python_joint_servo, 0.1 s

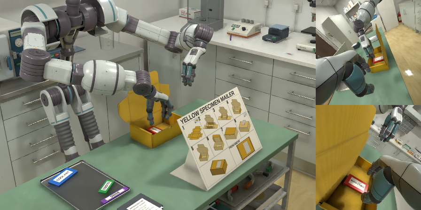R joints 103 37 -103 93 114 -46 -46, 685 -19 983, 0 0 -100, 2 100 0, 66, tips 21 14 153, 30 101 155, 6 101 155. L joints 57 52 -30 105 91 -79 -35, 652 247 1083, 2 -8 -100, -32 94 -9, 44, tips 21 -26 153, 30 -90 155, 6 -90 154. Torso joints 529. Base. Camera 1962 -1328 1905, -63 65 -42, 72 69 -2
right.servo_j([1.795, 0.647, -1.795, 1.619, 1.990, -0.810, -0.804])
right.gripper.move(0.066)
right.move_thumb(0.021, 0.014, 0.153)
right.move_index(0.030, 0.101, 0.155)
right.move_middle(0.006, 0.101, 0.155)
left.servo_j([1.001, 0.901, -0.517, 1.829, 1.589, -1.387, -0.612])
left.gripper.move(0.044)
left.move_thumb(0.021, -0.026, 0.153)
left.move_index(0.030, -0.090, 0.155)
left.move_middle(0.006, -0.090, 0.154)
torso.move(0.529)
base.move(0.000, 0.000, 0.000)

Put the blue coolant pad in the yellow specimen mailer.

right.servo_j([1.805, 0.691, -1.777, 1.624, 2.013, -0.852, -0.828])
left.servo_j([1.002, 0.901, -0.517, 1.830, 1.588, -1.388, -0.611])
